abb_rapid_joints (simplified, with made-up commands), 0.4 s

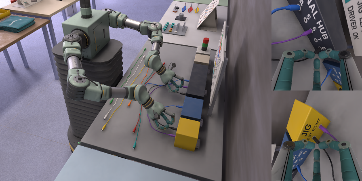R joints 86 60 -103 98 55 -50 -103, 653 -380 62, 74 -1 -68, -68 0 -74, 13, tips 0 -14 132, 12 7 132, -13 8 132. L joints 88 -2 -104 81 69 -94 -52, 645 -77 70, 73 6 -68, 67 7 74, 13, tips 0 14 132, 13 -8 132, -13 -7 132. Torso joints 349. Base. Camera 733 -1167 896, -25 74 -62, 95 32 1
T_ROB_R: MoveAbsJ [86.2,60.1,-102.8,98.0,55.3,-50.1,-103.3], v10, fine, tool0;
T_ROB_R: g_MoveTo 12.5;
T_ROB_R: Set_thumb [0.0,-13.9,132.3];
T_ROB_R: Set_index [12.3,7.0,132.1];
T_ROB_R: Set_middle [-12.6,7.6,132.2];
T_ROB_L: MoveAbsJ [87.7,-2.0,-104.2,80.7,69.3,-94.1,-51.9], v10, fine, tool0;
T_ROB_L: g_MoveTo 12.9;
T_ROB_L: Set_thumb [0.0,14.1,132.2];
T_ROB_L: Set_index [12.8,-7.6,132.4];
T_ROB_L: Set_middle [-12.6,-6.9,132.4];
Set_torso [349.1];
Set_base [0.0,0.0,0.0];

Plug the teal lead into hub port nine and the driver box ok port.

T_ROB_R: MoveAbsJ [92.8,60.3,-103.7,105.7,63.2,-72.3,-81.5], v150, fine, tool0;
T_ROB_R: g_MoveTo 13.1;
T_ROB_R: Set_thumb [0.0,-14.0,132.3];
T_ROB_R: Set_index [11.9,7.4,132.3];
T_ROB_R: Set_middle [-12.4,7.1,132.4];
T_ROB_L: MoveAbsJ [94.6,-3.1,-104.4,86.7,92.4,-115.5,-23.7], v200, fine, tool0;
T_ROB_L: g_MoveTo 13.7;
T_ROB_L: Set_thumb [0.0,13.8,132.4];
T_ROB_L: Set_index [12.8,-7.8,132.7];
T_ROB_L: Set_middle [-13.0,-7.6,132.6];
Set_base [-0.1,0.0,0.0];
